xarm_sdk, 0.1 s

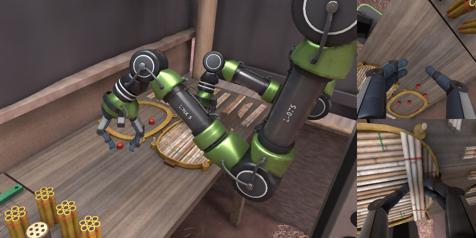R 399 -173 43, -3 -21 -98, -10 -97 22, 26, tips 0 -22 145, 12 21 146, -12 21 146. L 493 223 168, 0 0 -100, 87 50 0, 36, tips 0 27 145, 12 -26 147, -12 -26 146. Base. Camera 91 787 675, 34 -78 -53, -90 -43 5
right.set_servo_cartesian([398.6, -172.8, 42.5, 167.5, 0.1, -6.1])
right.set_gripper_position(177)
right.move_thumb(0.0, -22.0, 145.0)
right.move_index(11.5, 21.3, 146.2)
right.move_middle(-11.5, 21.3, 146.2)
left.set_servo_cartesian([492.5, 223.4, 167.9, 180.0, 0.1, 120.0])
left.set_gripper_position(242)
left.move_thumb(0.0, 27.1, 145.2)
left.move_index(11.5, -25.8, 146.7)
left.move_middle(-11.5, -26.1, 146.5)
base.move(0.0, 0.0, 0.0)

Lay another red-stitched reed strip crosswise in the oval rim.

right.set_servo_cartesian([398.2, -172.8, 41.2, 167.7, 0.2, -6.1])
right.set_gripper_position(158)
right.move_thumb(0.0, -20.3, 144.4)
right.move_index(11.5, 20.3, 145.8)
right.move_middle(-11.5, 20.3, 145.8)
left.set_servo_cartesian([492.6, 223.4, 167.8, 180.0, 0.1, 120.0])
left.set_gripper_position(245)
left.move_thumb(0.0, 26.5, 145.3)
left.move_index(11.5, -25.5, 146.7)
left.move_middle(-11.5, -26.8, 146.5)
base.move(0.0, 0.2, 0.0)
